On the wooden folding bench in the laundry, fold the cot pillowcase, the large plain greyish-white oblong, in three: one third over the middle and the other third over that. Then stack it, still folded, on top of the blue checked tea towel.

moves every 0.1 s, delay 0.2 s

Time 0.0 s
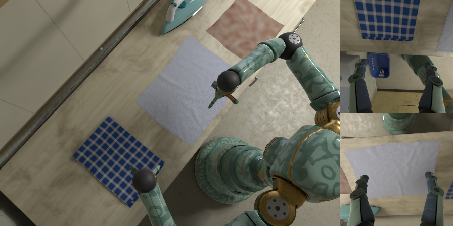C577 R547728316500600500436500423083t500451596i500549597e601693350 L485726243500600500564500577083t500550596i500451597e518691189

R502499500 L502499500
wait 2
Re499502500 L502498500e498504502
Le498506503
Re498505500 Le498508503
R501498500e498506500 Le498508503
Re498507500 Le497510504
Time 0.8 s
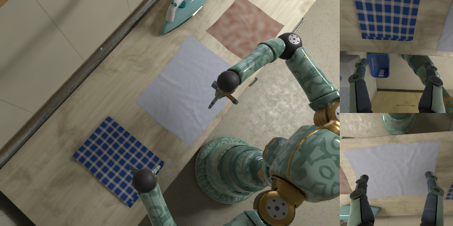C577 R547728316500600500436500423083t500451596i500549597e601693350 L485726243500600500564500577083t500550596i500451597e518693189

R502498500e498507500 L501498500e497511504
Re498508500 Le496513505
Re497509500 Le497514505
Re497508500 Le497513505
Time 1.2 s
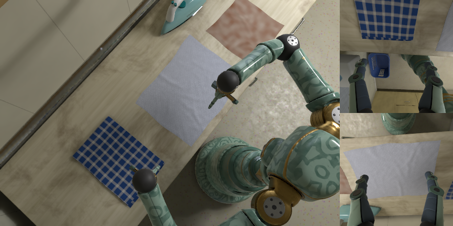C577 R547728316500600500436500423083t500450596i500549597e600697350 L485726243500600500563500577083t500550596i500451597e517698190

Re497507500 Le497511505
Re497508500 Le496512505
Re496509500 Le496515506
Re496511499 Le495516507
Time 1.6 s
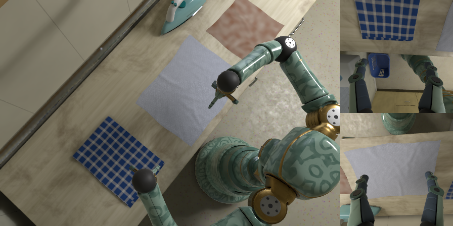C577 R547728316500600500436500423083t500450596i500549597e599700350 L485726243500600500564500577083t500550596i500451597e516703192

Re496511499 Le495513506
Re496510500 Le497508504
Re497507500 Le498503504
Re498504500 Le500500503
